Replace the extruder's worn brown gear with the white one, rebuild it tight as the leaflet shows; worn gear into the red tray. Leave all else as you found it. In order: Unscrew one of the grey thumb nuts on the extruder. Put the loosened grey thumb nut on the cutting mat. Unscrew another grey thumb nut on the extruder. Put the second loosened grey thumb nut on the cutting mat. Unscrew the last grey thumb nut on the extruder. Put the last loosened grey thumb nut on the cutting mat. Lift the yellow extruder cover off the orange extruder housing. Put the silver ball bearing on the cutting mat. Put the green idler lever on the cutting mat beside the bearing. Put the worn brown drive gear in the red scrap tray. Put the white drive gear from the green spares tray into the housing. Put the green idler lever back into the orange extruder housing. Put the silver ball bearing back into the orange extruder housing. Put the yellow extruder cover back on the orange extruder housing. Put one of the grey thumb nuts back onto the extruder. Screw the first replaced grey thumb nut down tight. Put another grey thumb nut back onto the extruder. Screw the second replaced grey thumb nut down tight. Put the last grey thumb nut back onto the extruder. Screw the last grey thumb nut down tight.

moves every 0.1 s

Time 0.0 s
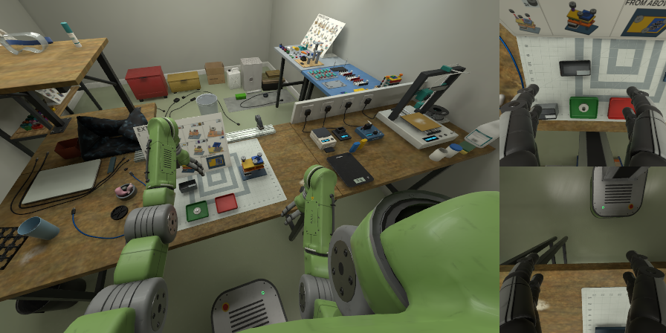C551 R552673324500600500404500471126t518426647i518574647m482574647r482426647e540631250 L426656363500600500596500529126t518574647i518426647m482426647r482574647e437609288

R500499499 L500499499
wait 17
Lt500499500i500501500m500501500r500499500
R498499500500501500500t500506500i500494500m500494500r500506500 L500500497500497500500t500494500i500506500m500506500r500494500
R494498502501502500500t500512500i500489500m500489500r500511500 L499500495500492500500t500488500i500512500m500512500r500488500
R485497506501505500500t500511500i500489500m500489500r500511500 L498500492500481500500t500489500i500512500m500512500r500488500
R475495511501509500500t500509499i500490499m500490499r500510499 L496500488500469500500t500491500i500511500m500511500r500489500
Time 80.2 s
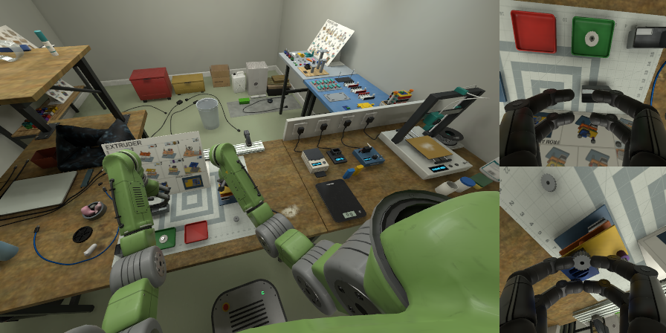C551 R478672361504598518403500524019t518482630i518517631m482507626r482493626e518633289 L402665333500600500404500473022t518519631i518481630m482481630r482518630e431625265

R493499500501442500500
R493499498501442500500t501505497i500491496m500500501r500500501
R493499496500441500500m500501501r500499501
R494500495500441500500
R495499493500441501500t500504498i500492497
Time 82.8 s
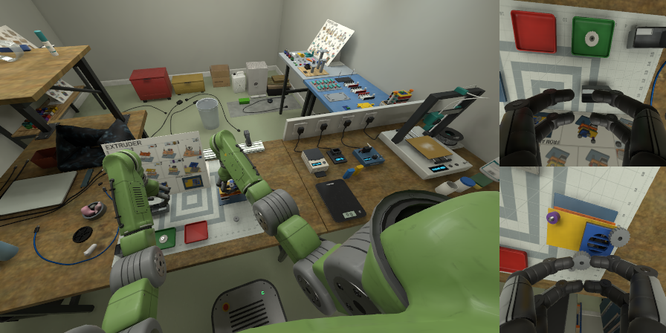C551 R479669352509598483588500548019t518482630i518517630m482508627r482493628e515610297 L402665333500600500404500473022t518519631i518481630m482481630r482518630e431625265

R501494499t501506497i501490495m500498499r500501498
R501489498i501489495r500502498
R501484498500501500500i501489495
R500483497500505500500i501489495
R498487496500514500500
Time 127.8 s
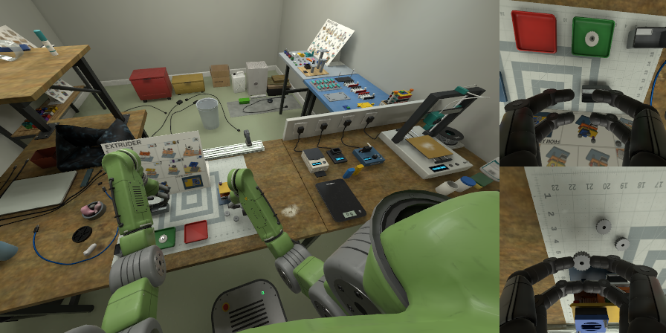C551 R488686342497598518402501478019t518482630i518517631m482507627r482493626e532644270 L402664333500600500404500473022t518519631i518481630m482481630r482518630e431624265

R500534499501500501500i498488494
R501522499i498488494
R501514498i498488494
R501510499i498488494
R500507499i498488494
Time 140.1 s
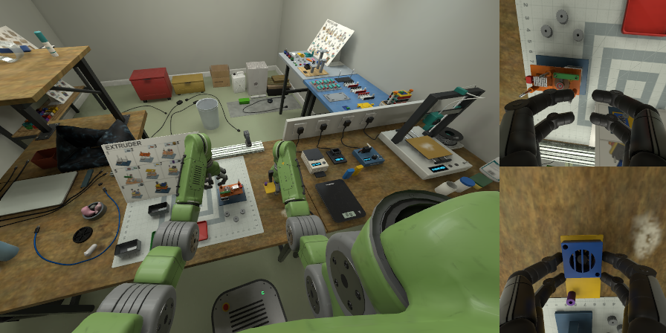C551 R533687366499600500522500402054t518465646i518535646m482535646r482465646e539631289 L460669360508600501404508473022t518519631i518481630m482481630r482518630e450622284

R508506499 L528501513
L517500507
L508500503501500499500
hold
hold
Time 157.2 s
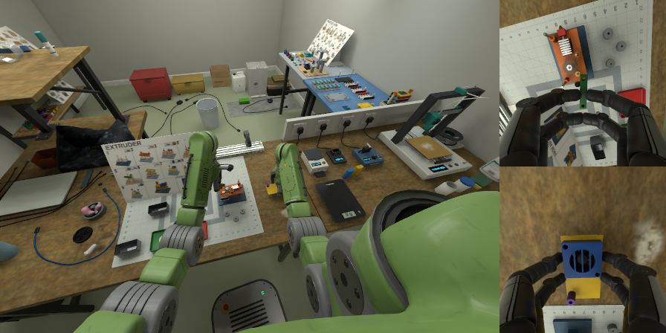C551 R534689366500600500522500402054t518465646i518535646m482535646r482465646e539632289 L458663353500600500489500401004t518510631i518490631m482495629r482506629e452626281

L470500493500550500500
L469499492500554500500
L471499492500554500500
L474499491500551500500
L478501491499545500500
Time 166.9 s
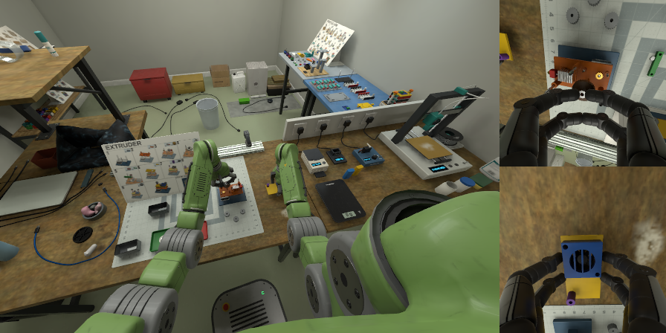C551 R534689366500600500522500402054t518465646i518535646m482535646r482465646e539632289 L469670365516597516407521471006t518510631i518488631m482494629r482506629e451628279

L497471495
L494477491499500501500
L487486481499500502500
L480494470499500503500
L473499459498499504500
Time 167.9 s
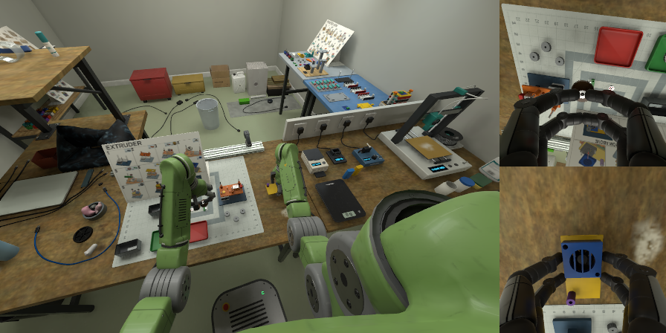C551 R535688367500600500522500402054t518465646i518535646m482535646r482465646e539632290 L448663335506599514405510469005t518510631i518488631m482494629r482506629e446633257

L484517477
L485526478
L484534476
L482538473
L484536474
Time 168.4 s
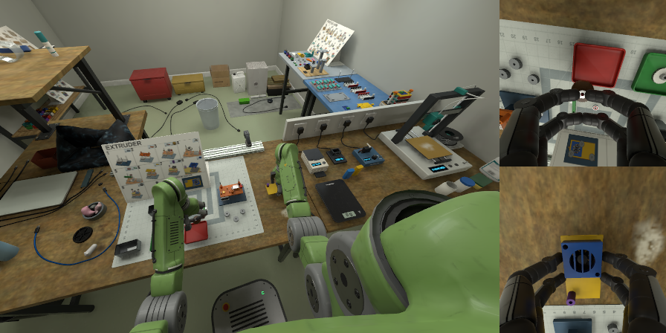C551 R534689366500600500522500402054t518465646i518535646m482535646r482465646e539632289 L439679322505599513405509470005t518510631i518488631m482494629r482506629e445641243

L487529479
L491519487
L496509493
L498503497
L500501498
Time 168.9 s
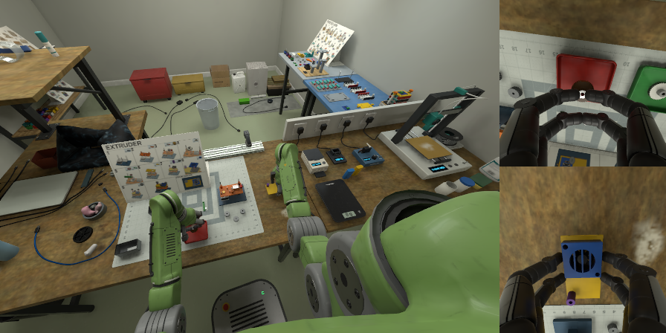C551 R534689367500600500522500402054t518465646i518535646m482535646r482465646e539632289 L436686318505599513405509469005t518510631i518488631m482494629r482506629e445644236

hold
hold
hold
L500501499
L500504499
L500509499
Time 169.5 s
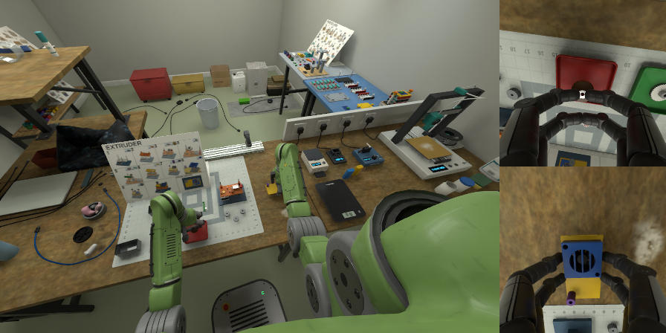C551 R534689367500600500522500402054t518465646i518535646m482535646r482465646e539632289 L436687318505599513405509470005t518510631i518488631m482494629r482506629e445644236

L500513499
L500515499
L500515499
L500511499
L499506499
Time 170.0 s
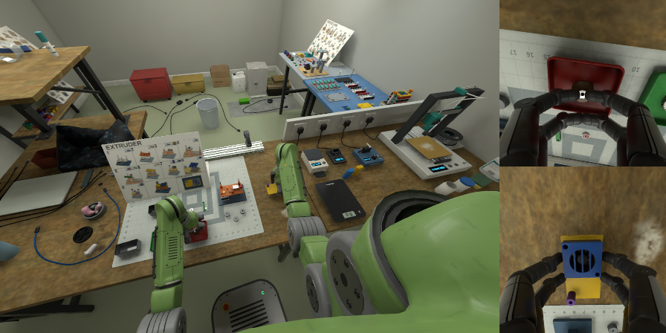C551 R534689367500600500522500402054t518465646i518535646m482535646r482465646e539632289 L436694318505599513405509469005t518510631i518488631m482494629r482506629e445645235

hold
hold
hold
L500500499
Lt500495497i500507496m500505497r500495497
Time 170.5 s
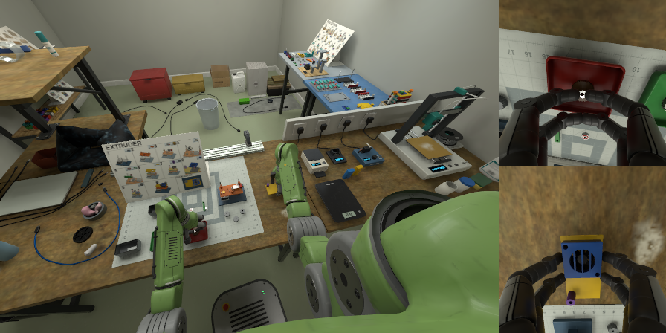C551 R534689367500600500522500402054t518465646i518535646m482535646r482465646e539632289 L436695318505599513405509469005t518510631i518488631m482494629r482506629e445646234

L500500499500499500500t500498499i500503499m500502499r500498499
Lt500501500i500499500m500499500r500501500
Lt500502500
Lt500503500i500497500m500498500r500502500
Lt500505500i500495500m500493500r500507500
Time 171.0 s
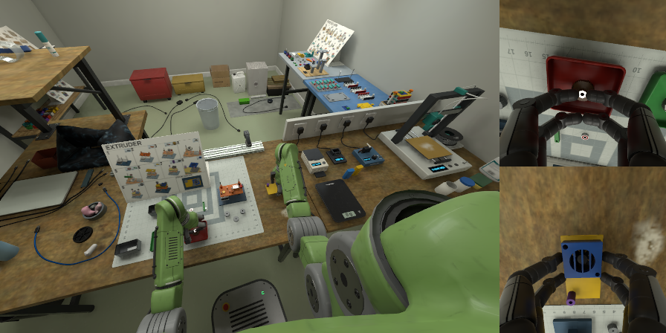C551 R534689367500600500522500402054t518465646i518535646m482535646r482465646e539632289 L436695318505599513405509469010t518512631i518487631m482492630r482508630e445646235

Lt500506500i500494500m500491501r500509501
Li500497500
Lt500502500
Lm500498500r500502500
Li500500499
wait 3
L501500499
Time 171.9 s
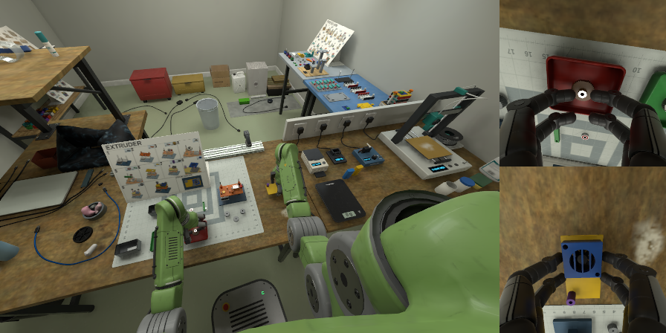C551 R534689367500600500522500402054t518465646i518535646m482535646r482465646e539632289 L436695318505599513405509469018t518517631i518483630m482483631r482517630e445646234

hold
L500499499500501500500
L500499499
L500500499500500500500
L500497499
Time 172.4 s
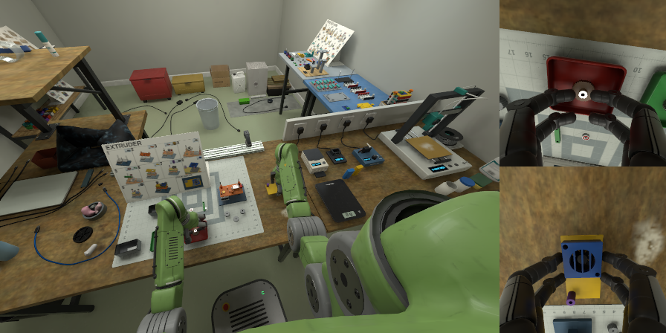C551 R534689367500600500522500402054t518465646i518535646m482535646r482465646e539632289 L436695318505599512405508469018t518517631i518483630m482483631r482517630e445646235

L500492499
L498487499
L495483498
L491483497
L487487496
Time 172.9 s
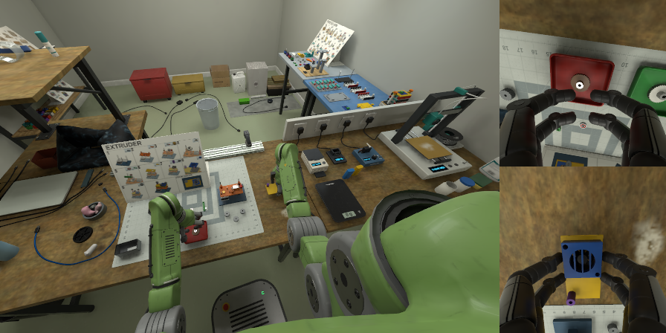C551 R534689367500600500522500402054t518465646i518535646m482535646r482465646e539632289 L433688317505599513405509469018t518517631i518483630m482483631r482517630e445644235

L481493495499502501500
L472498493499504502500
L461501491499506503500
L452503488499508504500
L451503488499508505500
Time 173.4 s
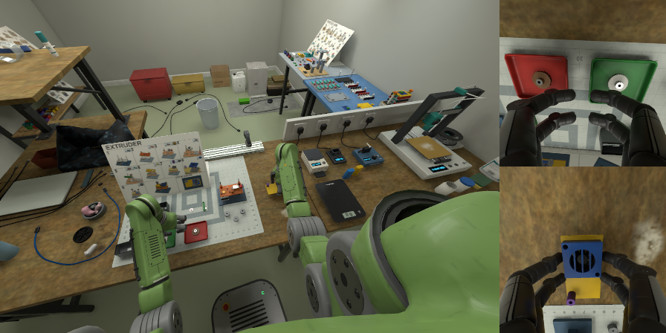C551 R534689367500600500522500402054t518465646i518535646m482535646r482465646e539632289 L415688313502599511402504479018t518517631i518483630m482483631r482517630e443643237

L457503489499507505500
L468502492499505504500
L481500495
L492499498500501501500
hold
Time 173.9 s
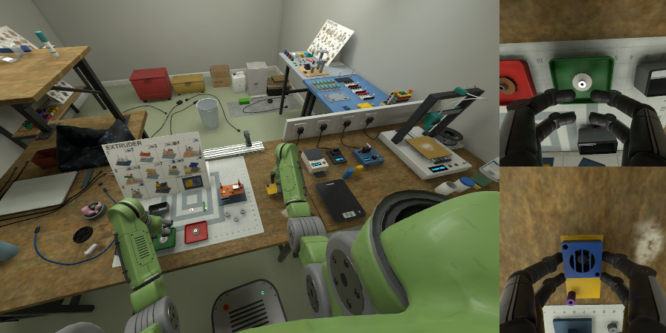C551 R535688367500600500522500402054t518465646i518535646m482535646r482465646e539632289 L403689311499599510401500485018t518517631i518483630m482483631r482517630e440643238

hold
hold
hold
hold
L500500498500497500500
L499501498500492500500
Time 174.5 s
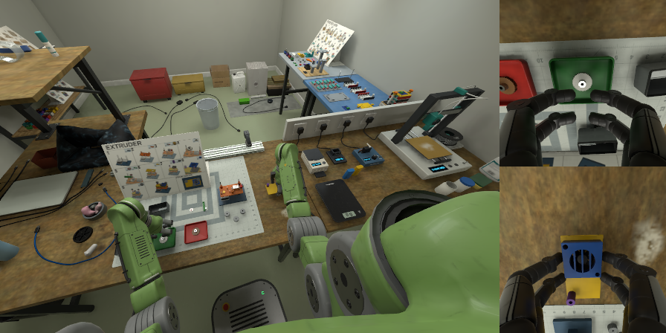C551 R535689367500600500522500402054t518465646i518535646m482535646r482465646e539632289 L403689311498599510401500484018t518517631i518483630m482483631r482517630e440643238

L498502498500483500500
L498503498500475500500
L498504496500471501500
L498504496500472501500
L499507497501481500500
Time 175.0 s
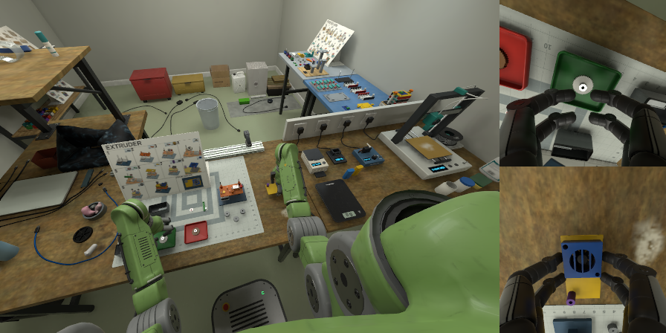C551 R535689367500600500522500402054t518465646i518535646m482535646r482465646e539632289 L402691309494599508417499445018t518517631i518483630m482483631r482517630e441644237

L500511499501490500500
L500512499
L500509499
L500505498
hold
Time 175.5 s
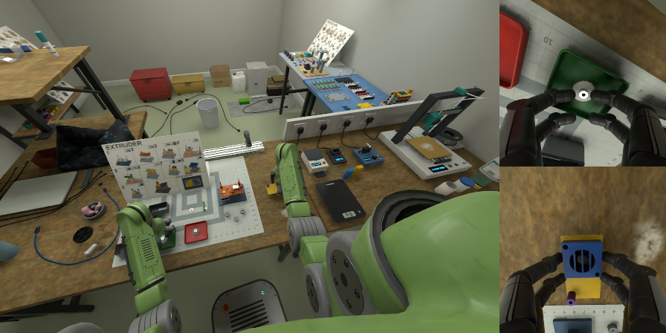C551 R535689367500600500522500402054t518465646i518535646m482535646r482465646e539632289 L401696309493599508422500437018t518517631i518483630m482483631r482517630e441645237

hold
hold
hold
Lt500495500i500505500m500505500r500495500
hold
Lt500495500m500505500r500495500
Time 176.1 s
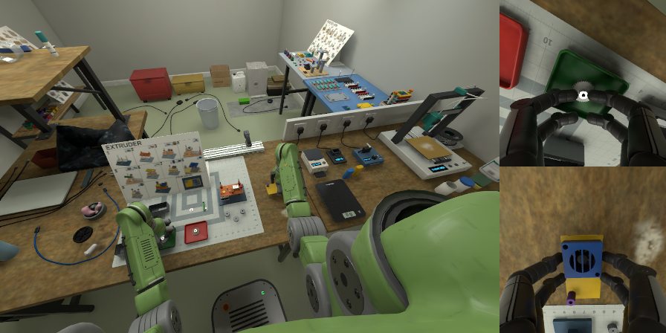C551 R535689367500600500522500402054t518465646i518535646m482535646r482465646e539632289 L401696309493599508422500438010t518513631i518486630m482487631r482513630e441645237

Lt500497500i500505500m500505500r500495500
Lt500497500i500505500m500505500r500495500
Lt500502500i500500501m500505500r500495500
Li500499500m500505500r500495500
Lt500499499i500503499m500501499r500499499
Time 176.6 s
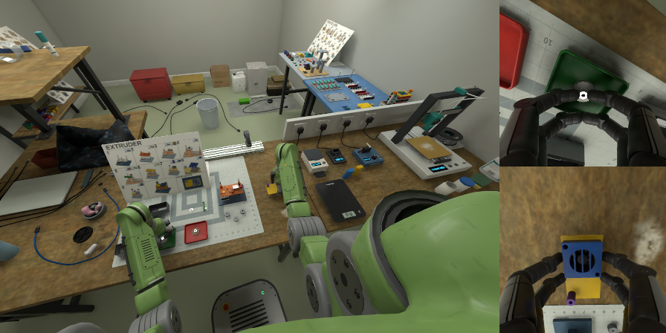C551 R534689367500600500522500402054t518465646i518535646m482535646r482465646e539632289 L401696309493599508422500438009t518513631i518488631m482493631r482507631e441645237

Lt500495498i500506497m500504497r500497497
Lt500494498i500508496m500505496r500495496
Lt500496498i500506497m500504497r500496497
Lt500496498i500507497m500504498r500496498
L500497499t500495498i500508496m500505498r500495498
L500494499t500495497i500509495m500505497r500494497
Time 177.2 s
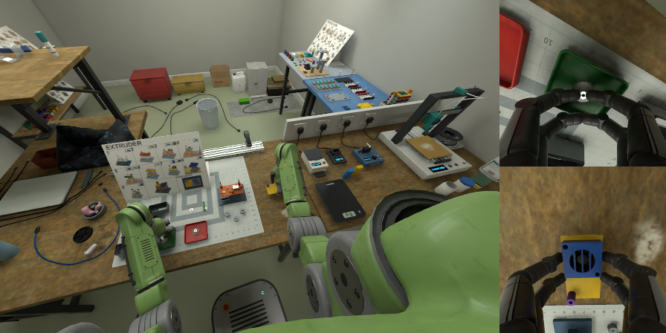C551 R535689367500600500522500402054t518465646i518535646m482535646r482465646e539632289 L401695309493599508422500438006t518511631i518489631m482494629r482506629e441645237

L500492499
L500493499t500496498i500506497m500503499r500497499
L500496499t500497498i500505497m500502499r500498499
L500498499i500505498
hold
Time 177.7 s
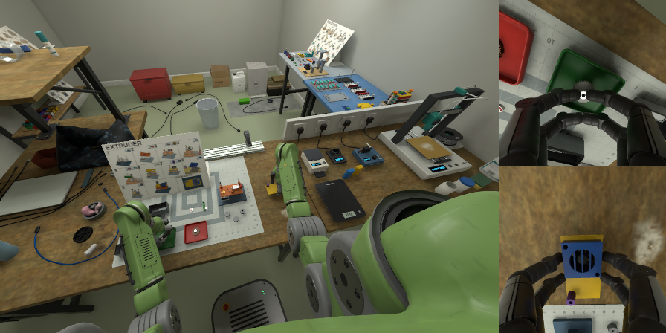C551 R535688367500600500522500402054t518465646i518535646m482535646r482465646e539632289 L401693309493599508422500438006t518511631i518490631m482494630r482506630e441645237

hold
hold
L501495499
L501490499
L502485501
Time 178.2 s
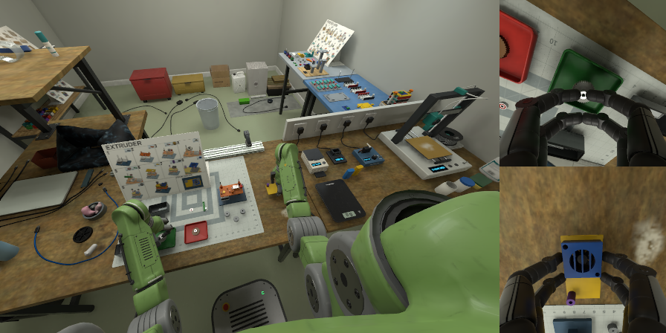C551 R535689367500600500522500402054t518465646i518535646m482535646r482465646e539632289 L402690309493599508422500438006t518511631i518490631m482494630r482506630e441644237

L504483503
L510479508
L517474513
L525466520
L530461524t500496498i500505497
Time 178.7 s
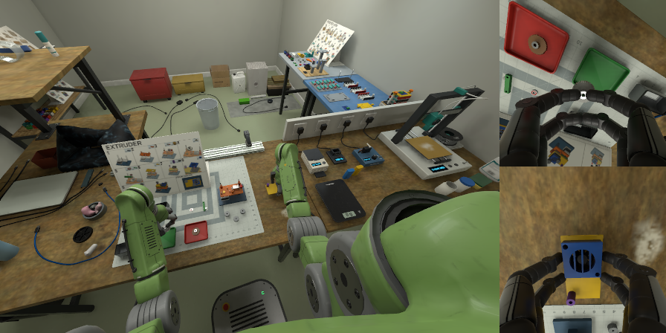C551 R535688367500600500522500402054t518465646i518535646m482535646r482465646e539632289 L410676316493599509422500438006t518511631i518490631m482494630r482506630e440641242

L530461524i500506496m500504498r500496498
L527466522t500495497i500507496e501476522
L524476519500501499500i500508496m500505497r500495497e502478517
L522486517500502499500i500507497r500496498e503483514
L526495521500505499500t500497498i500505498m500502499r500498499e504491517
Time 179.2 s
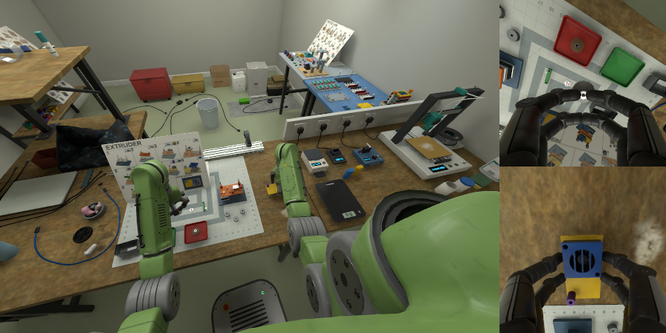C551 R534688366500600500522500402054t518465646i518535646m482535646r482465646e539632289 L424664328493599508421499439006t518511631i518490631m482494630r482506629e441631252

L533501527500507500500e507495521
L542504533500509500500t500496498i500505497
L547504538501510500500t500496497i500506496m500504498r500496498
L549504540501510499500t500495497i500507496
L550504539501510499500i500508495m500505497r500495497
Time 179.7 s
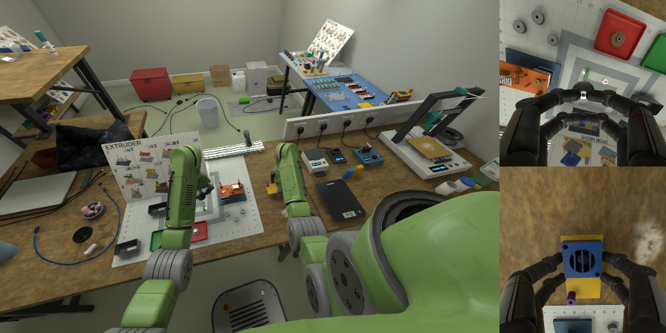C551 R534688366500600500522500402054t518465646i518535646m482535646r482465646e539632289 L447666346494600508412499453006t518511631i518490631m482494630r482506630e447628266

L549504538501510499500t500494496m500506497r500494497
L547504537502510499500i500509494m500507496r500493496
L540503532502509499500
L532502525502507499500
L520501515501504499500i500509495
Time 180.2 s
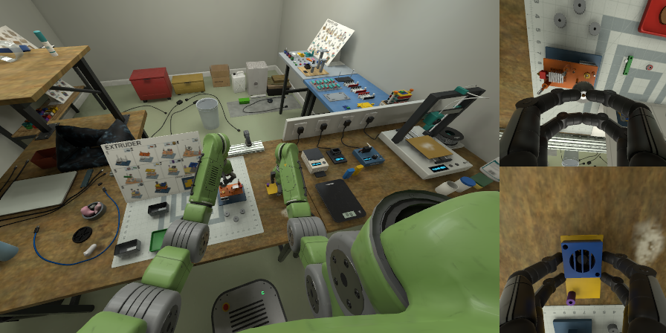C551 R534688366500600500522500402054t518465646i518535646m482535646r482465646e539632289 L468668363496600509406499467005t518511631i518490631m482494630r482506629e456621282

L509500507501502499500
L502500502
Lt500495497i500506497m500504498r500496498
L499499498501501500500t500497498i500504498m500502499r500498499
hold
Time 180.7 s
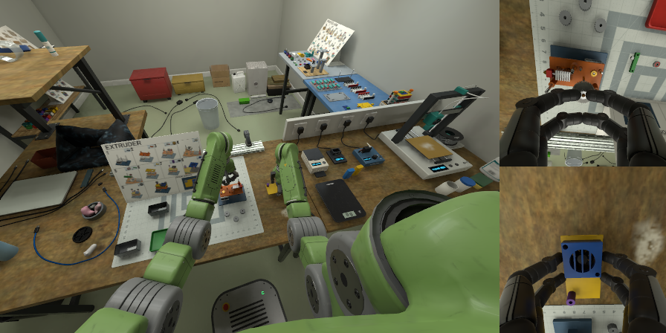C551 R534688366500600500522500402054t518465646i518535646m482535646r482465646e539632289 L470668365496599510405500468005t518511631i518490631m482494630r482506630e457620284

hold
hold
hold
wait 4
L499504498499500499500
L499508498498500499500
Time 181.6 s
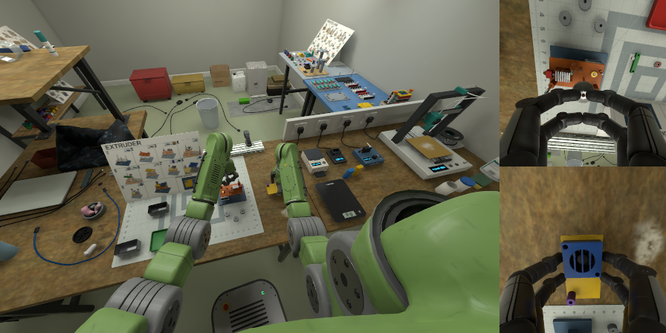C551 R534688366500600500522500402054t518465646i518535646m482535646r482465646e539632289 L469669364497600509405500468005t518511631i518490631m482494630r482506630e457620284

L499511498498500499500
L500512498498500499500
L499514497
L499514498
L500512498
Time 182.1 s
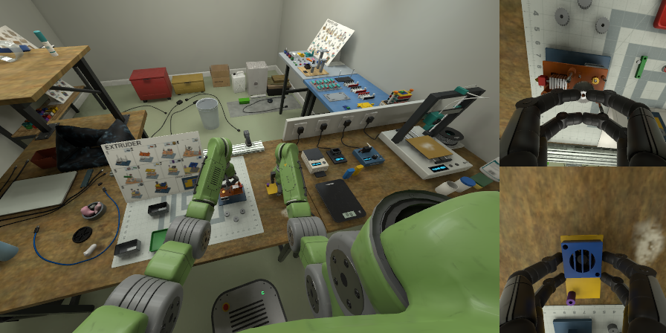C551 R534688366500600500522500402054t518465646i518535646m482535646r482465646e539632289 L469677364498600506405500468005t518511631i518490631m482494630r482506630e457621284

L500507499
hold
L499501498
hold
hold
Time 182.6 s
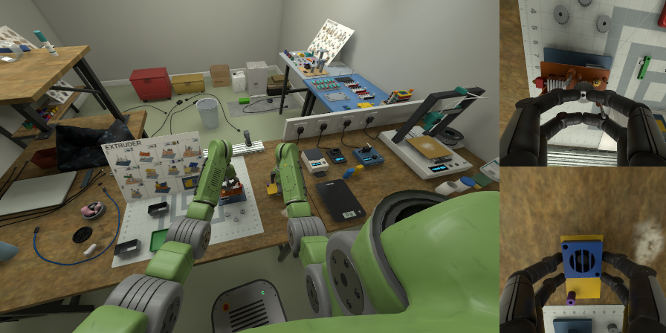C551 R534688366500600500522500402054t518465646i518535646m482535646r482465646e539632289 L470678364498600506405500468005t518511631i518490631m482494630r482506630e457622284

hold
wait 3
L499498498
hold
L499499498
hold
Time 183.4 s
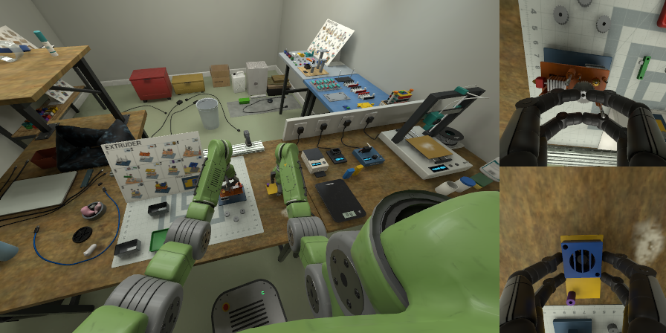C551 R534688366500600500522500402054t518465646i518535646m482535646r482465646e539632289 L469678364498600506405500468005t518511631i518490631m482494630r482506630e457622284

hold
L499500499
L499502499501500498500
L499504498502500497500
L499506498502500496500
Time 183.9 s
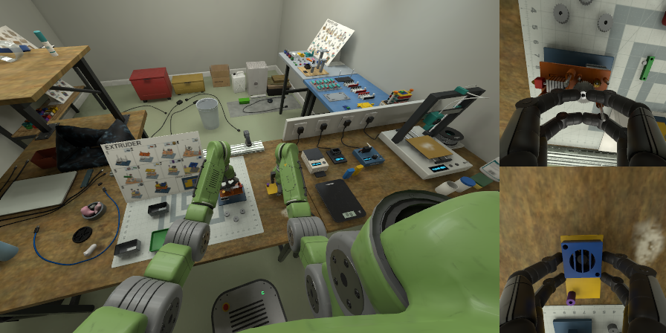C551 R534688366500600500522500402054t518465646i518535646m482535646r482465646e539632289 L469679364501600508405503468005t518511631i518490631m482494630r482506630e456623283

L499507498502500495500
L499507498502500495500i500505497
L499505498501500496500t500496498m500503498r500497498
L499503498t500497498m500502499r500498499
L500501498501501499500
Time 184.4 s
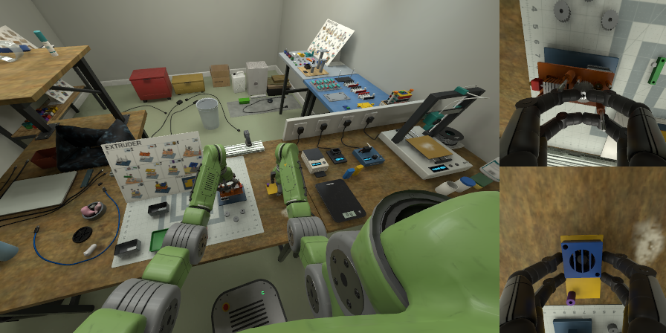C551 R535688366500600500522500402054t518465646i518535646m482535646r482465646e539632289 L469682364507599509406510468005t518511631i518490631m482494630r482506630e454625282

hold
Lt500496498m500503498r500497498
Li500507496m500504498r500496498
Lt500495497m500505497r500495497
Li500508495m500506497
Lt500496498i500507496m500505498
L500500498500499500500t500499499i500502498m500501499r500499499
Lt500501500i500499500m500499500r500501500
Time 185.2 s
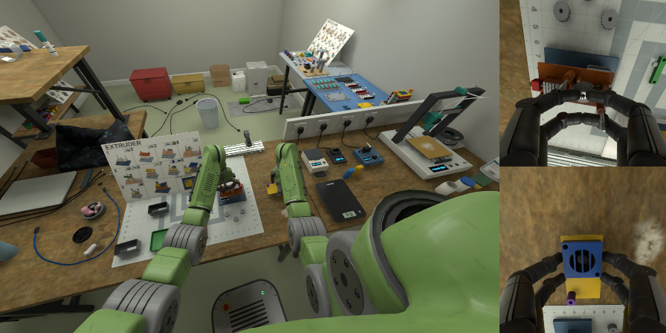C551 R535688366500600500522500402054t518465646i518535646m482535646r482465646e539632289 L469682364508599510406510469005t518511631i518490631m482494630r482506629e454626281

L500500498500500500500t500502500i500498500m500498500r500502500
Lt500502500i500497500m500498500r500502500
L499498498t500503500i500496501m500497500r500503500
L499494498t500504500i500493501m500494500r500507501
L499488499t500502500m500494500r500509501
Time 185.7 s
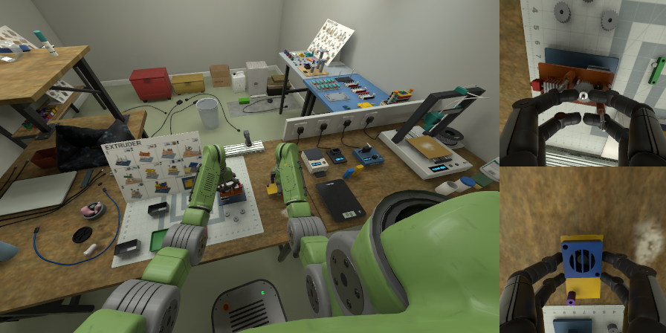C551 R534688366500600500522500402054t518465646i518535646m482535646r482465646e539632289 L469681364508599510406510469013t518515631i518486631m482490630r482510629e454626281

L499484499i500498500m500495501
L499487499r500503501
L500491499
Lm500499500
hold
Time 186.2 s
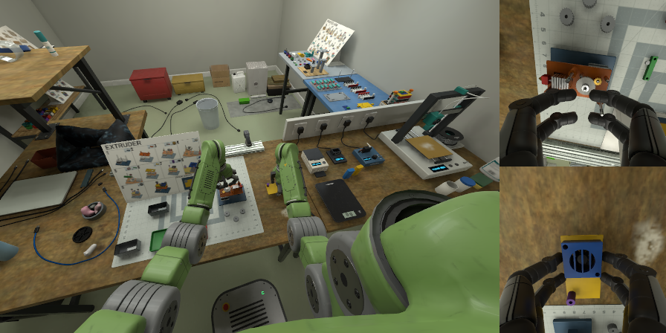C551 R534688366500600500522500402054t518465646i518535646m482535646r482465646e539632289 L470676364508599510406510469016t518515631i518484631m482485631r482516631e454624282

L499499498
hold
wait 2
L499496499
L499490499
L499481499
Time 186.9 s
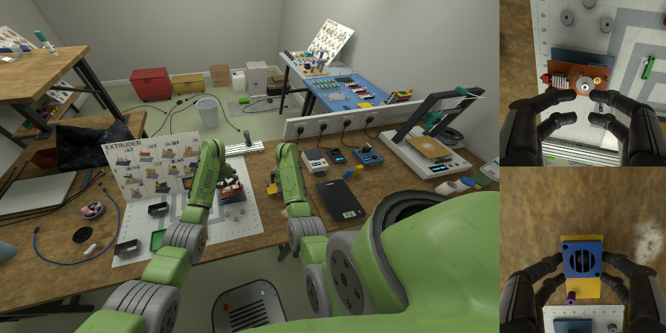C551 R534688366500600500522500402054t518465646i518535646m482535646r482465646e539632289 L469674364507599510406510469016t518515631i518484631m482485630r482516631e454624282

L498474498
L494476495
L487483492498501501500
L476491486497502502500
L465497481496502503500
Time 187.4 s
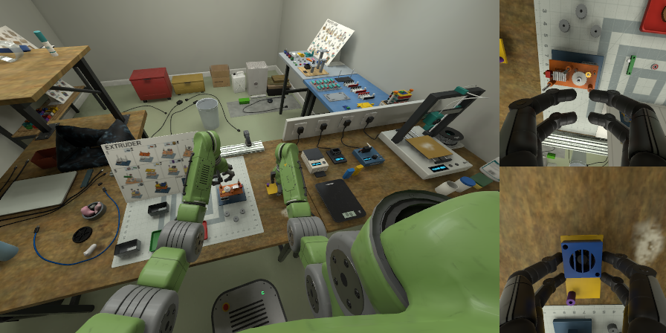C551 R534688366500600500522500402054t518465646i518535646m482535646r482465646e539632289 L464665361506599508405508470016t518515631i518484631m482485630r482516631e452622281

L457500476496502503500
L452500475495502503500
L457501477495502503500
L466502481496502503500
L478510487
